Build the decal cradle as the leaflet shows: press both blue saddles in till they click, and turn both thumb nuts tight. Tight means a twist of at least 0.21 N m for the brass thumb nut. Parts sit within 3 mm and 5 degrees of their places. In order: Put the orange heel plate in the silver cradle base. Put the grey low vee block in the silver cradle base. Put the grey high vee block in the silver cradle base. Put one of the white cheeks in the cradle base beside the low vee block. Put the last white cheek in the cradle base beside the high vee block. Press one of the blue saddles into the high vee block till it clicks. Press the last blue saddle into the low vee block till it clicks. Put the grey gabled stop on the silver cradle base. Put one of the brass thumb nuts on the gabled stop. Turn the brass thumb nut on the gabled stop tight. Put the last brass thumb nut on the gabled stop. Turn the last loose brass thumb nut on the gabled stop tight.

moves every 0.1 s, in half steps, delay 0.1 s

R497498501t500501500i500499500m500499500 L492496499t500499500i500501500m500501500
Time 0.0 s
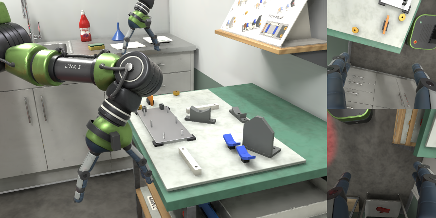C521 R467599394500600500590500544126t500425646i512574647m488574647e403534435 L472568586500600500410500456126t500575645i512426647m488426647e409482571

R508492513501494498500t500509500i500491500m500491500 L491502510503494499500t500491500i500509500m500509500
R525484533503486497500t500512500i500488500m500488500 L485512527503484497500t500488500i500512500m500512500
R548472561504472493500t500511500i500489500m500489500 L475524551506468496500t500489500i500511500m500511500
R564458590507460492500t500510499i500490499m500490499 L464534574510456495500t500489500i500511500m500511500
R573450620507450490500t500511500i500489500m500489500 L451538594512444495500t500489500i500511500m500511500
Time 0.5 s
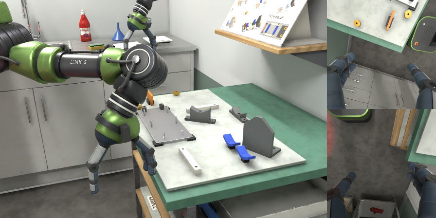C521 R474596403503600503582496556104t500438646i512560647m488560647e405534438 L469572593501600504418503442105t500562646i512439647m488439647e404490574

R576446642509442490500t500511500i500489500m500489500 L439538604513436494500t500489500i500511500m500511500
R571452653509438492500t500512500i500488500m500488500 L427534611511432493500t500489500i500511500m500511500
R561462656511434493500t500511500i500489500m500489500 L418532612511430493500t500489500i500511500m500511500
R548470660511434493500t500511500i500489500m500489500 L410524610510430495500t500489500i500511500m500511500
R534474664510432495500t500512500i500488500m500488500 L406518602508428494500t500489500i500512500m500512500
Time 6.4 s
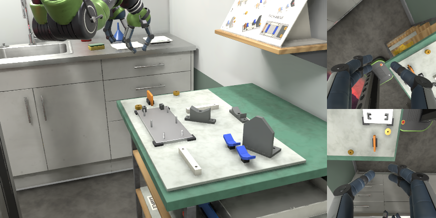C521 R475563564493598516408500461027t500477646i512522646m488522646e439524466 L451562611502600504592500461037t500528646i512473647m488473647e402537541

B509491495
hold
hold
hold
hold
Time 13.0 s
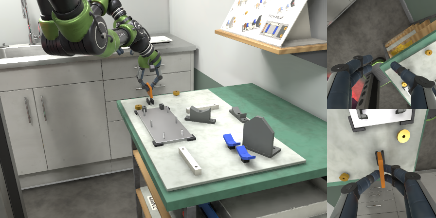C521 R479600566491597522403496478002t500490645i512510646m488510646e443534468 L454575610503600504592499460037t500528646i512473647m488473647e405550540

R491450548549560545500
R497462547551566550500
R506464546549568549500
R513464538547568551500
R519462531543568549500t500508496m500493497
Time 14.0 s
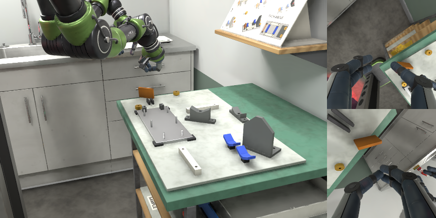C521 R479588579481572567413456522000t500495645i512505647m488505647e446536464 L454575610503600504592499460037t500528646i512473647m488473647e405550540

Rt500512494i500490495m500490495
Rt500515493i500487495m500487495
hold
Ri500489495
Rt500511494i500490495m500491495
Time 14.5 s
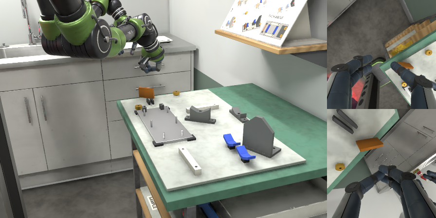C521 R479588579481572567412457522000t500498643i512503646m488503646e446536464 L454575610503600504592499460037t500528646i512473647m488473647e405550540

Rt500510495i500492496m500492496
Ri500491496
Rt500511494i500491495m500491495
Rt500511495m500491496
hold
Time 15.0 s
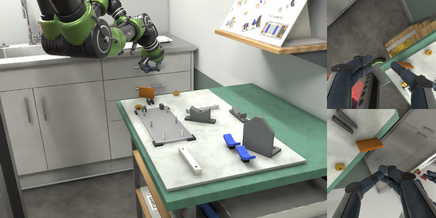C521 R479588579481572567412457522000t500498644i512503646m488503646e446536464 L454575610503600504592499460037t500528646i512473647m488473647e405550540

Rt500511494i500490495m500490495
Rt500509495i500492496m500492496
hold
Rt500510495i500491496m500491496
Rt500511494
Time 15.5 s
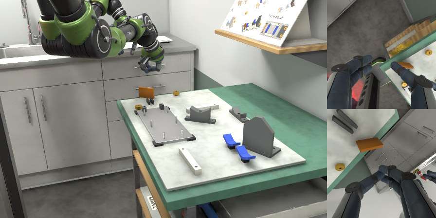C521 R479588579481572567412457522000t500498644i512503646m488503646e446536464 L454575610503600504592499460037t500528646i512473647m488473647e405550540

hold
Rt500510495
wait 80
R501498496501502503500 L500498500503502499500t500499500i500501500m500501500
R516492495505512510500t500506496i500495497m500495497 L511498512515512499500t500497499i500502499m500502499
R536484493511528518500t500491500i500508500m500509500 L526498529533526496500t500490497i500507498m500507498
R559472487520546529500t500477502i500517501m500517501 L546496546557546493500t500497499i500502499m500502499
R577464483528562538500t500479502i500522501m500522501 L559494559574560492500t500491498i500507499m500507499
R591460477531572541500t500479502i500521501m500520501 L566488555582572493500t500502501i500501501m500501501
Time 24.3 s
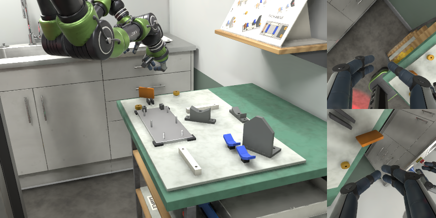C521 R486585578486565575424445533009t500485645i512512646m488512646e447536463 L459575616508597525583507445027t500522644i512477645m488477645e406550539

R600462471532574544500 L568480545584576493500t500497500i500502500m500502500
R603464461530574543500 L566474531583578497500t500503502i500498501m500498501
R604466456528574545500 L563470520579576502500t500502501i500499501m500499501
R601470448526572544500 L562468509576576505500t500503501
R597476441524572543500 L561468499571574508500
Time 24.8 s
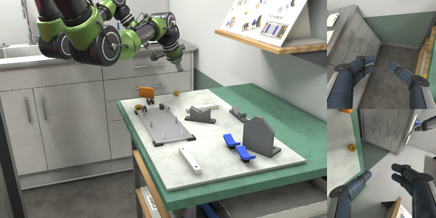C521 R509577572514546588471417548041t500470646i512529647m488528647e452539457 L474570626537568564544548424027t500522645i512478646m488478646e405551533

R589484432522570543500 L559470487568572511500
R585488424522570543500 L556472476563570512500
R581494419520570542500 L551474466561568513500
R577498411520570542500 L544478460556566514500
R572502405520570544500 L540486454553564517500
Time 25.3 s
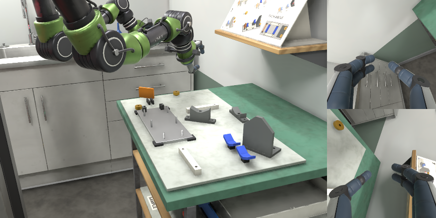C521 R531574555548542577527409532041t500470646i512529647m488529647e456541449 L489563622570539561498585448028t500523645i512478647m488478647e403552529

R568506400519570546500 L537494451553564519500
R557510394516572547500 L534502446551564518500
R548514389516574549500 L528506444550562520500
R540514382515574553500 L523510442548562520500
R531516376514576555500 L519514441548562522500
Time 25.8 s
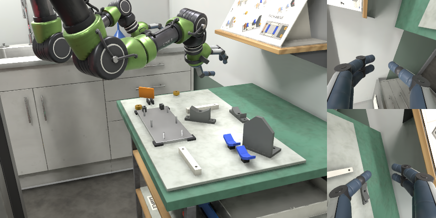C521 R543576534565553554563422499041t500470646i512529647m488529647e457543443 L496563612587531539472595486028t500523645i512478647m488478647e402552526

R521516368513578559500 L514520437547564523500
R510518365512580561500 L508524435549564524500
R494518362511580564500 L502526434548566526500
R475518360508582568500 L498526434550566528500
R461510359506582573500 L492532441551568531500
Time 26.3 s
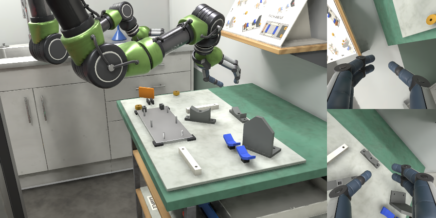C521 R545581502555581519575462445041t500470646i512529647m488529647e457546434 L498569596591541504461582542028t500523645i512478647m488478647e400552523

R448504362503582575500 L487540443550570533500
R436496371502578574500 L475548448552572535500
R431494381498572571500 L466550449553576538500
R437492408498558558500 L458552455554578540500
R449492437499542544500 L451552463556580543500
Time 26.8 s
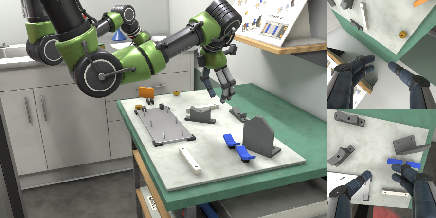C521 R531582475511599501544496410041t500470646i512529647m488529647e456547426 L493580584571567480480548585028t500523645i512478647m488478647e398552520

R467494466500524527500 L442552471556582547500
R484496484 L435548479558582550500
L432542489558582550500
L434540498554576549500
L445542501543560537500
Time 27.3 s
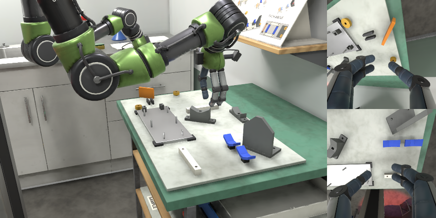C521 R527581471500600501534501406041t500470646i512529647m488529647e455548424 L480590580533593481522512597028t500523645i512478647m488478647e395552518

L461542502530540524500
L479532500
L492516499507508504500
hold
hold
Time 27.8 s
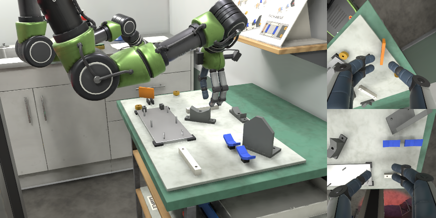C521 R527581471500600501534501406041t500470646i512529647m488529647e455548424 L474597581516599492543500590028t500523645i512478647m488478647e391552515

hold
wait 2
L500516500
L502534501
L502552501500502500500
L503558499
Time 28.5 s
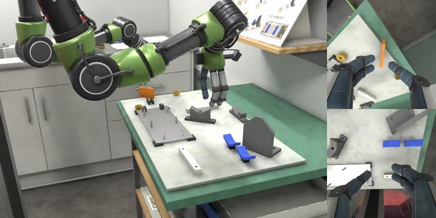C521 R527581471500600501534501406041t500470646i512529647m488529647e455548424 L475602581515599492544500590028t500523645i512478647m488478647e391552515

L501550498
L501538498
L499520497
hold
hold
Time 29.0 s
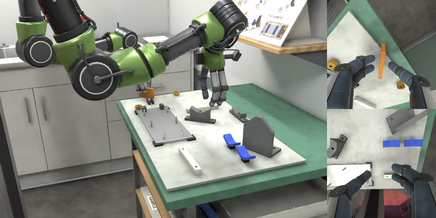C521 R527581471500600501534501406041t500470646i512529647m488529647e455548424 L475609581515599492544500590028t500523645i512478647m488478647e391552515

hold
Lt500496500i500505500m500505500
Lt500495500
Li500506500m500506500
Lt500495500i500506500m500506500
Lt500495500i500506500m500506500
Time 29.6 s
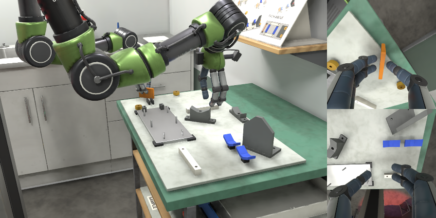C521 R527581471500600501534501406041t500470646i512529647m488529647e455548424 L475609581515599492544500590017t500518645i512484647m488484647e391552515

Lt500495500i500506500m500506500
Lt500495500i500506500m500506500
Lt500495500i500506500m500506500
Lt500495500i500506500m500506500
Lt500497499i500503499m500503499
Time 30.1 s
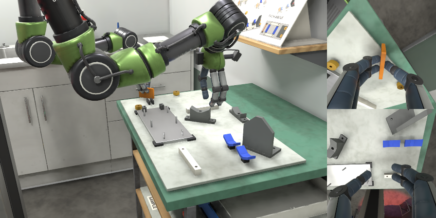C521 R527581471500600501534501406041t500470646i512529647m488529647e455548424 L475609581515599492544500590005t500513646i512490647m488490647e391552515

Lt500491495i500507496m500507496
Lt500486492i500511494m500511494
Lt500484492i500512494m500512494
Li500513494m500513494
hold
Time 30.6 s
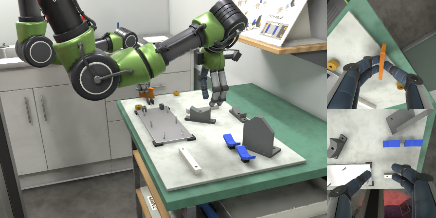C521 R527581471500600501534501406041t500470646i512529647m488529647e455548424 L475610581515599492544500590002t500511644i512491647m488491647e391552515

hold
L499494497
L499474496500498500500
L500454485497492501500
L508448444489472503500
L515456400479448506500
L519462369473432506500
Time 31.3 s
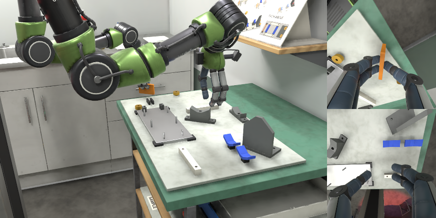C521 R527581471500600501534501406041t500470646i512529647m488529647e455548424 L476603576515598490536504593002t500511644i512491647m488491647e390552515

L520464359469424505500
L518466359470424503500
L515470366471430499500
L512490397477446499500
L507508431484466499500
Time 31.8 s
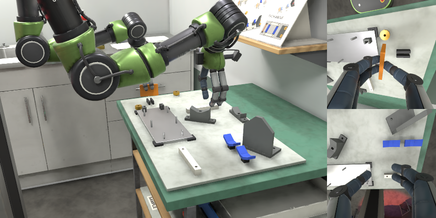C521 R527581471500600501534501406041t500470646i512529647m488529647e455548424 L480596547522595480484524596002t500511644i512491647m488491647e388552518

L505514464490482499500
hold
hold
hold
L498498499t500486494
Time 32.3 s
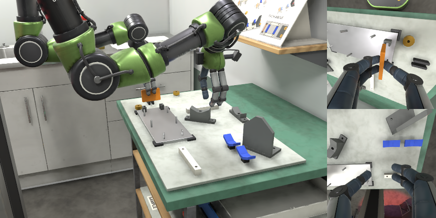C521 R527581471500600501534501406041t500470646i512529647m488529647e455548424 L481598540525594477473530592002t500511644i512491647m488491647e388552518

hold
L498500499498502499500
L500504500497502497500
L503510499495502496500
L503512499494500494500
L503512499496500494500
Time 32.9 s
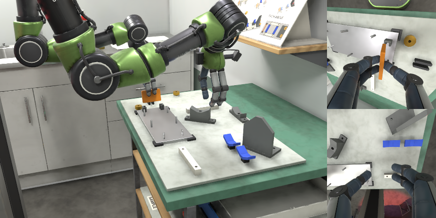C521 R527581471500600501534501406041t500470646i512529647m488529647e455548424 L482599540526593475474532591002t500511644i512491647m488491647e388552518

L500512500
L497514501
L497512503
L497510503
L496506505
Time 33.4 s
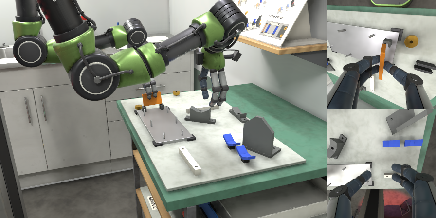C521 R527581471500600501534501406041t500470646i512529647m488529647e455548424 L482602540528592473475534591002t500511644i512491647m488491647e387552517

L496504505
L497504503502500501500
L499504497510500503500
L501504492519500506500
L502506488525500508500
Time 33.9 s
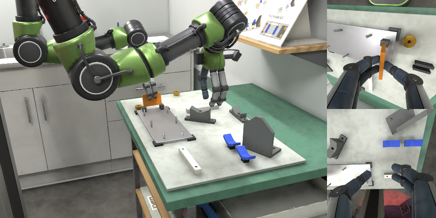C521 R527581471500600501534501406041t500470646i512529647m488529647e455548424 L482603541527593476475531592002t500511644i512491647m488491647e387552517

L502508486527500507500
L502510488527500507500
L502510488523500505500
L501510490517502505500
L500512494
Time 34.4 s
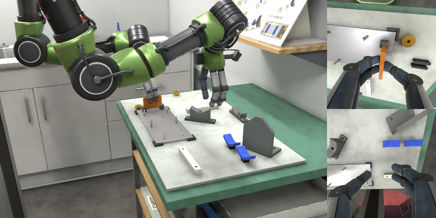C521 R527581471500600501534501406041t500470646i512529647m488529647e455548424 L483605539522597494474512596002t500511644i512491646m488491647e388552519

L499512497504500501500
L498510499
hold
hold
hold
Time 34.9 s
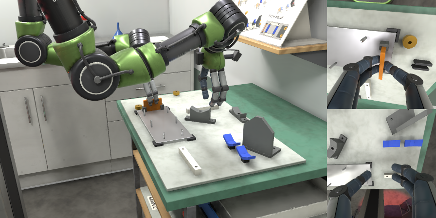C521 R527581471500600501534501406041t500470646i512529647m488529647e455548424 L483607539521598497474509596002t500511644i512491646m488491647e389552520

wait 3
L497500501
hold
hold
Lt500487495m500513494
hold
hold
L498498499t500493497i500507497m500507497
